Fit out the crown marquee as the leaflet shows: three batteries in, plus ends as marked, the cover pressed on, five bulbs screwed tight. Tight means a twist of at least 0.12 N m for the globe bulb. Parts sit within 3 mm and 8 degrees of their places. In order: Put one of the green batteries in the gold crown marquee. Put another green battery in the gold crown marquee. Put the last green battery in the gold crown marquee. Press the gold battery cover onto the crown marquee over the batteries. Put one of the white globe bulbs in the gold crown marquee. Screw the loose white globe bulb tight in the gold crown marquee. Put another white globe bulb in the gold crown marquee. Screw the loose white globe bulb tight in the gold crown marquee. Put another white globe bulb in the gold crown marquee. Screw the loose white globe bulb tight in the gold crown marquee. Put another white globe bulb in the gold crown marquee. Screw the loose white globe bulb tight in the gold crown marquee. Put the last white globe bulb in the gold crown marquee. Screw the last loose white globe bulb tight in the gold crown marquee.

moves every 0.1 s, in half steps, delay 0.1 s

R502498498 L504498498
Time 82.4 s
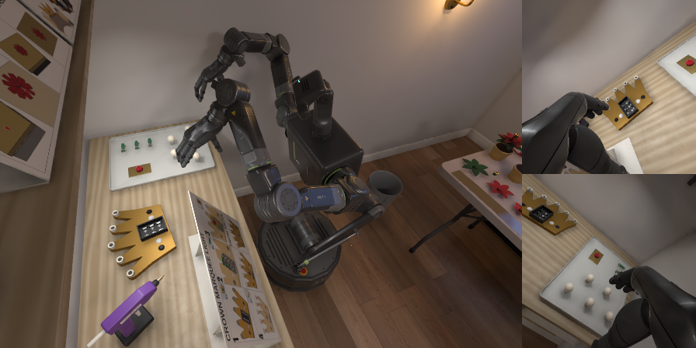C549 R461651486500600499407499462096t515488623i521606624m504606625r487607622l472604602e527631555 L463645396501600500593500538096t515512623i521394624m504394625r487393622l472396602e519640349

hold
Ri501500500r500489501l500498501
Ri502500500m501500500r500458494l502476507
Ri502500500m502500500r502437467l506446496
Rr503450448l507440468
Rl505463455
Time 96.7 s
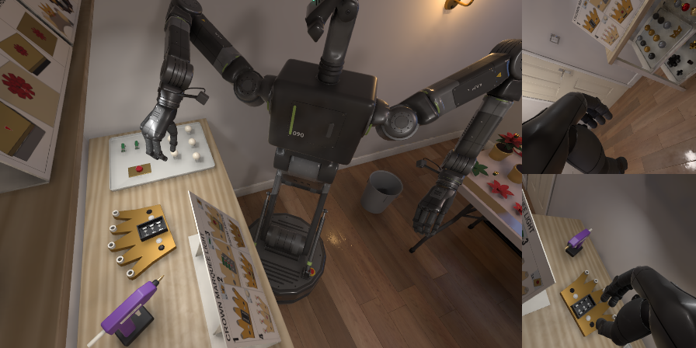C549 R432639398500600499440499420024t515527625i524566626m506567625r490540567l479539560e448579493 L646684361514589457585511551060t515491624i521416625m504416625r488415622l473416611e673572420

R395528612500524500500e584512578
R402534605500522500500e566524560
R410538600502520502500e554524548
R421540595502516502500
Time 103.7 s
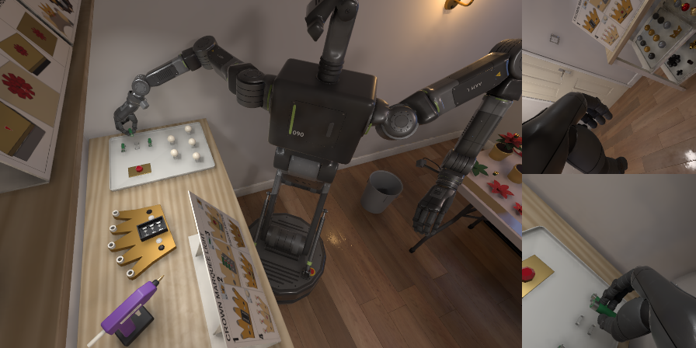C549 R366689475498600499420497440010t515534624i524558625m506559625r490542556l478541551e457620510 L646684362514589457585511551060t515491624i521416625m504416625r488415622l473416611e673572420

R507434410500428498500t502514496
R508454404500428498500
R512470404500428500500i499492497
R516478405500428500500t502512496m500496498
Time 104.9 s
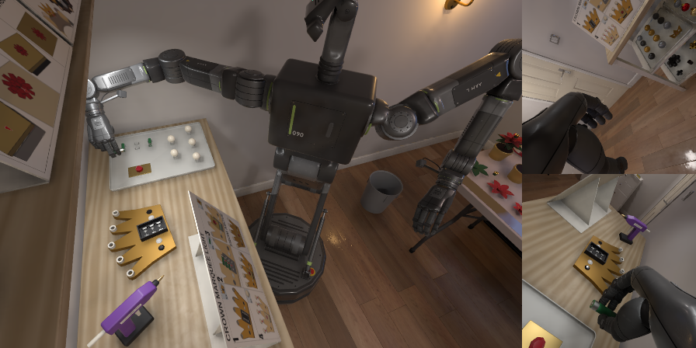C549 R378676423501600498554498416010t515534624i524558625m506559625r490543556l478542551e426619476 L646684362514589457585511551060t515491624i521416625m504416625r488415622l473416611e673572420

R545504424500430500500
R549506423500430500500
R553506423500430500500
R556506420500430500500
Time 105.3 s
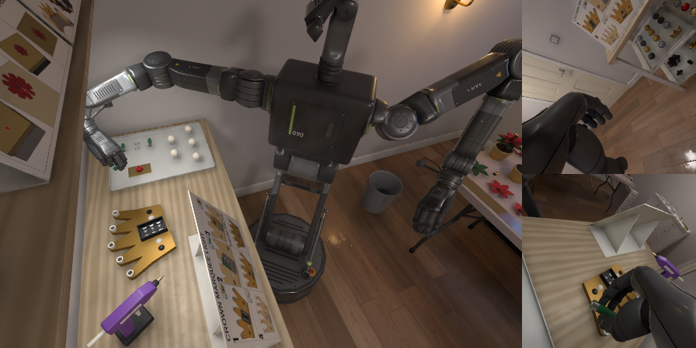C549 R389677406501600499591499459010t515534624i524558625m506559625r490543556l478542551e420615460 L646684362514589457585511551060t515491624i521416625m504416625r488415622l473416611e673572420

R558510416502430500500
R561514412502428500500e490488406
R563524411500430500500t501511497i498493498m500496499e494490402
R566536413500432500500t502512496m500495498e502496401
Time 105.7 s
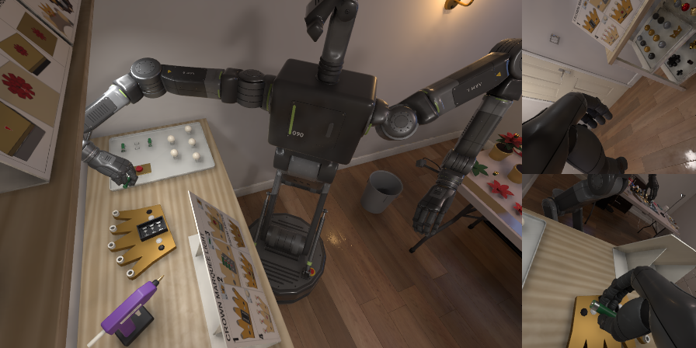C549 R399680391501600500600499503010t515534624i524558625m506559625r490543556l478542551e418613441 L646684362514589457585511551060t515491624i521416625m504416625r488415622l473416611e673572420

R562554420500438500500t502513496i498491497e509508398
R557572426500446500500t502512496i499492497
R542588446500466500500t502510497i499493497m500496498
R528594466498482500500t502512496i499492497
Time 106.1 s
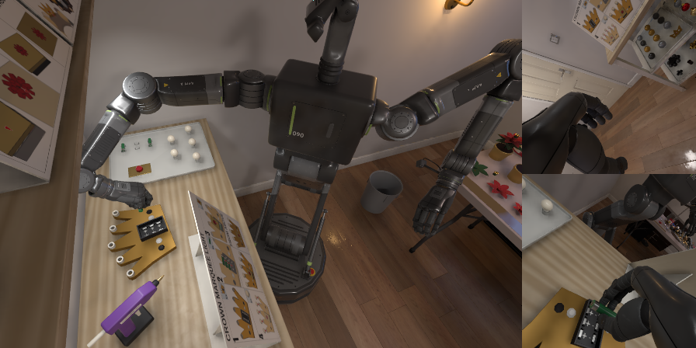C549 R411693375501600501590499544010t515534624i524558626m507559625r490543556l478542551e420617420 L646684361514589457585511551060t515491624i521416625m504416625r488415622l473416611e673572420

R512578484t502514496m499495498
R503552494
R500524498i498492497
R500508500t502510497i498494498m500497499
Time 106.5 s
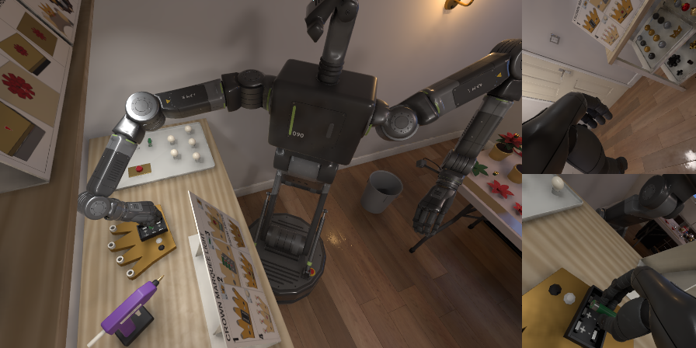C549 R414707372501600500588499548009t515534624i524558625m506559625r490543556l478542551e422624416 L646684362514589457585511551060t515491624i521416625m504416625r488415622l473416611e673572420

hold
hold
Ri499493498
hold
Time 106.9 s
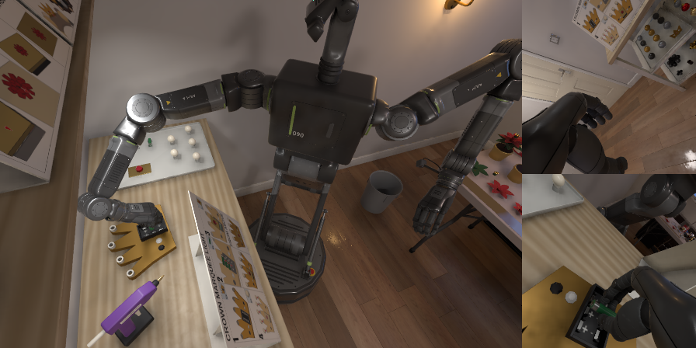C549 R414708372501600500588499548010t515534624i523558626m506559625r490543556l478542551e422624416 L646684362514589457585511551060t515491624i521416625m504416625r488415622l473416611e673572420

R501502496502502500500
R501506494502504500500e505498491
R503510496500504500500
R502510498500504500500
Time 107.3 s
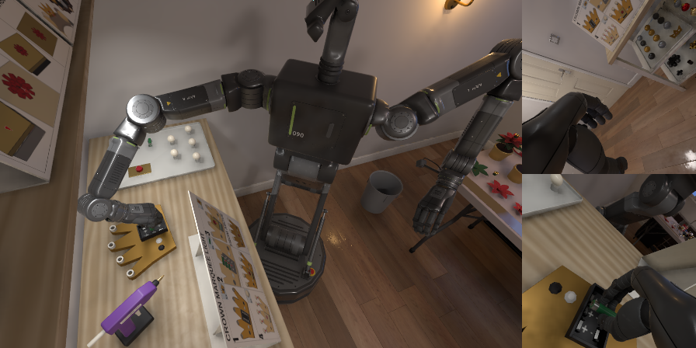C549 R414709371501600501589499546010t515534624i524558626m506559625r490543556l478542551e422624414 L646684362514589457585511551060t515491624i521416625m504416625r488415622l473416611e673572420

R502512498
R499512496
R500512498
R500512498
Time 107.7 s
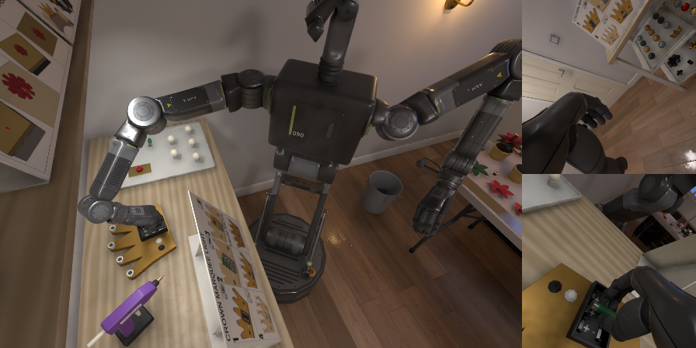C549 R414711371501600501589499545010t515534624i524558626m506559625r490543556l478542551e423626413 L646684362514589457585511551060t515491624i521416625m504416625r488415622l473416611e673572420

R500512498
R500512498
R500510500
R500514500t501511497i498492497m500496499
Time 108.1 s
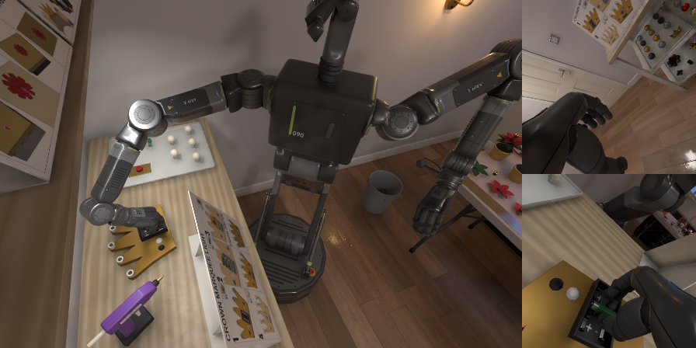C549 R415713371501600501589499545010t515534624i524558626m506559624r490543556l478542551e423627413 L646684362514589457585511551060t515491624i521416625m504416625r488415622l473416611e673572420

R498518498t501514496i498491497
R498522498t500515495
R498500496i499493498m500496500
hold
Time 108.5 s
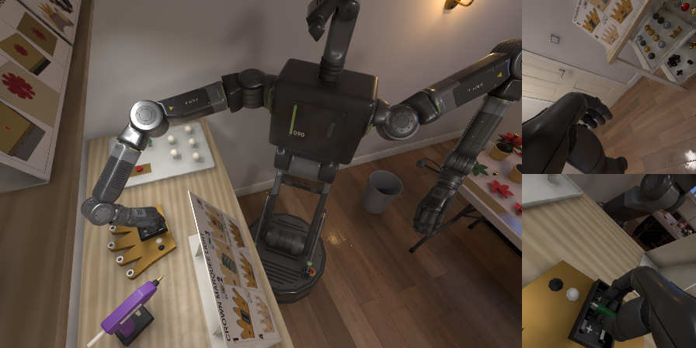C549 R415714371502600500589498545009t516533625i523557625m506557622r490543556l478542551e424627413 L646685362514589457585511551060t515491624i521416625m504416625r488415622l473416611e673572420

Ri499493497
Ri499492497m499495498
hold
hold
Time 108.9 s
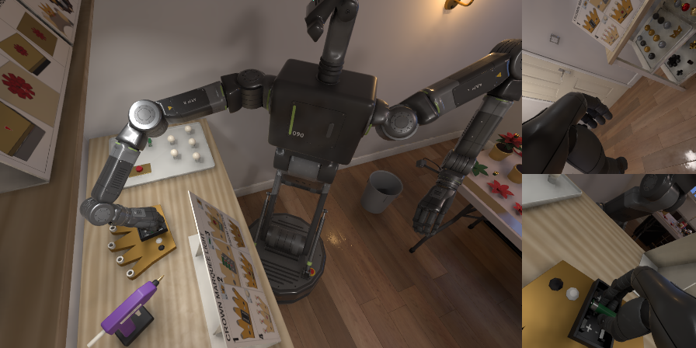C549 R415713371501600501589499545009t516534624i524557626m506558624r490543556l478542551e423627413 L646684362514589457585511551060t515491624i521416625m504416625r488415622l473416611e673572420

R500498498500500500500
hold
Rt501514496m500494498
hold
